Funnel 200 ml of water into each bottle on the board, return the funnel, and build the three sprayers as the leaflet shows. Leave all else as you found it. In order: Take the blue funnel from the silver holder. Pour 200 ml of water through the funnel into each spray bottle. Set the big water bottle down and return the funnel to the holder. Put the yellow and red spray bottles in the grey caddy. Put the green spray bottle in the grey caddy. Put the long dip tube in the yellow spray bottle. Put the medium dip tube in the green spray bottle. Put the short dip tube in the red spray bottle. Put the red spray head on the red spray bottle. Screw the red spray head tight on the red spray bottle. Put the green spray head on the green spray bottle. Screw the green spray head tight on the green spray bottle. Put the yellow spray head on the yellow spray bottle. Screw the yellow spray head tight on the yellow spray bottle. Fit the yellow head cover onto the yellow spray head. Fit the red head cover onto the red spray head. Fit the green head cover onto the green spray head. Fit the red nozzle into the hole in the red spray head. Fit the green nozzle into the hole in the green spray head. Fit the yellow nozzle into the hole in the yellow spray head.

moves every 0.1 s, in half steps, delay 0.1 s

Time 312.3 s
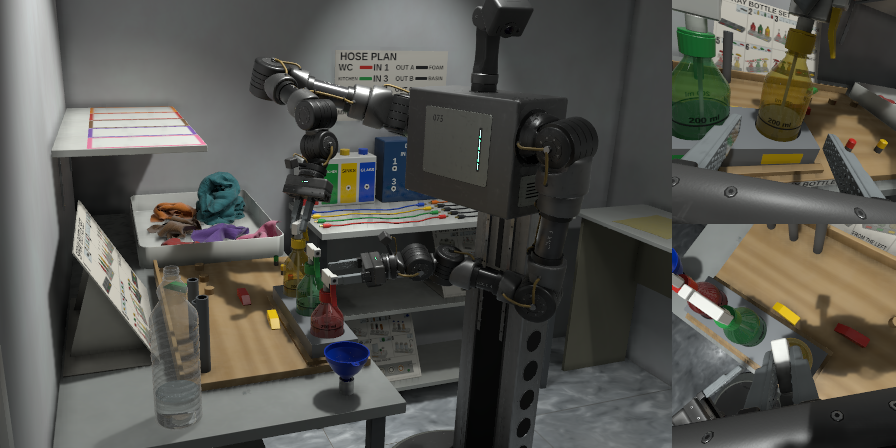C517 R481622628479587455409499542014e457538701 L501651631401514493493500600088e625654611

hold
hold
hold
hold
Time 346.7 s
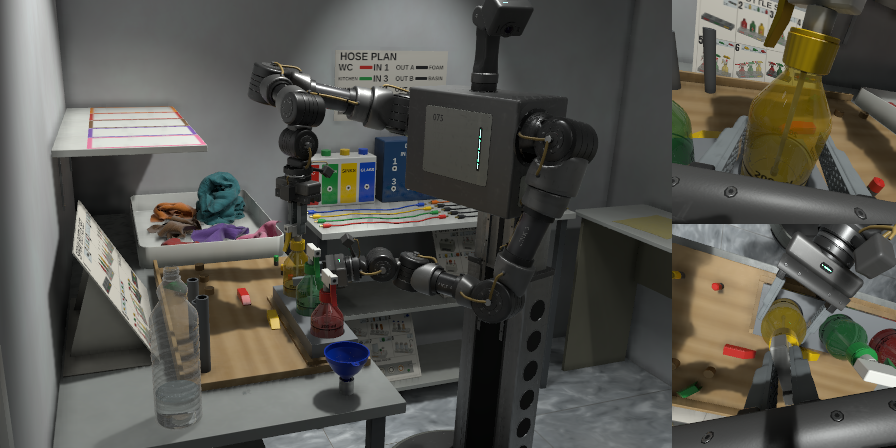C517 R481624629500600499574500433014e458540683 L478652629401514495495500600071e598651597

hold
hold
hold
hold
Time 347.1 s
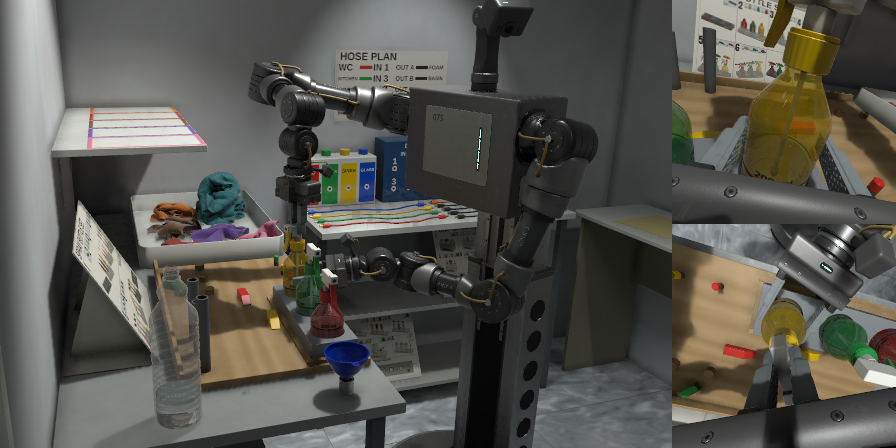C517 R481624629500600499574500433014e458540683 L478652629401514495495500600071e598651597

hold
hold
hold
hold
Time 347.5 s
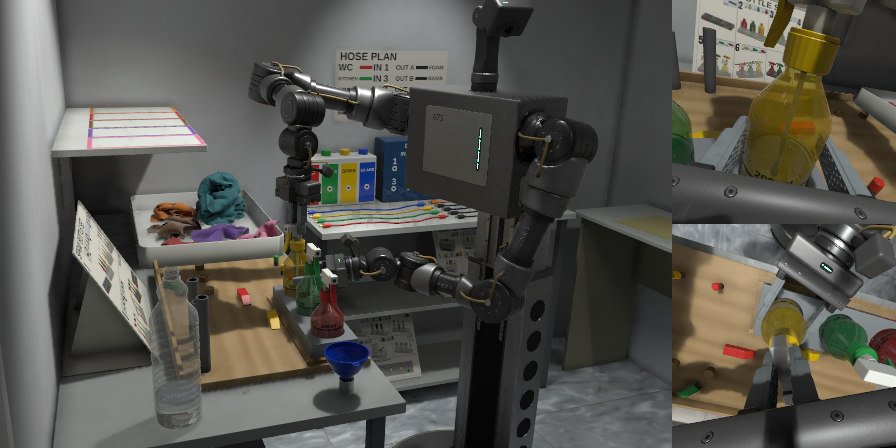C517 R481624629500600499574500433014e458540683 L478652629401514495495500600071e598651597

hold
hold
hold
hold
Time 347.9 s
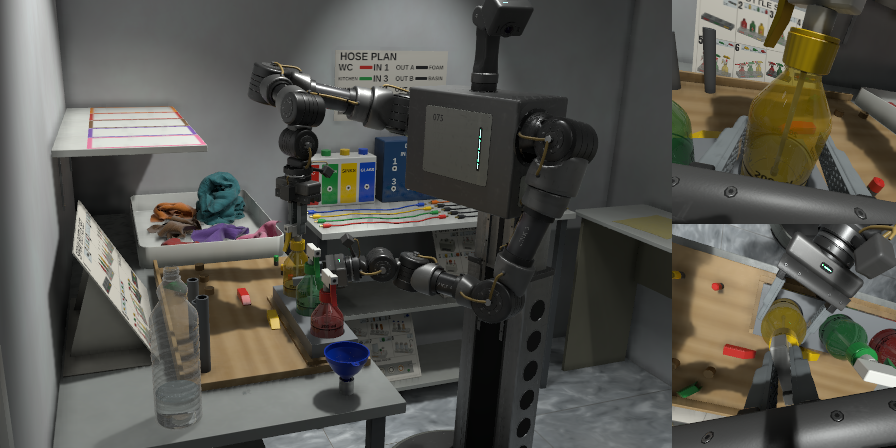C517 R481624629500600499574500433014e458540683 L478652629401514495495500600071e598651597

hold
hold
hold
hold
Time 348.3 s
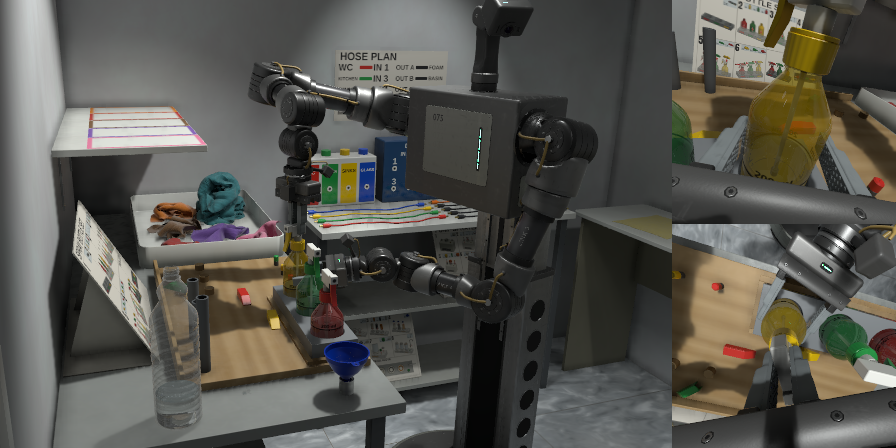C517 R481624629500600499574500433014e458540683 L478652629401514495495500600071e598651597

hold
hold
hold
hold
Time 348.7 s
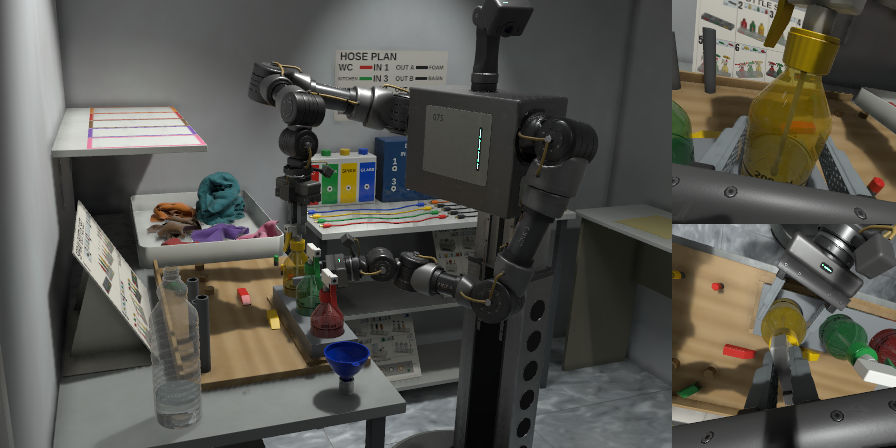C517 R481624629500600499574500433014e458540683 L478652629401514495495500600071e598651597

hold
hold
hold
hold
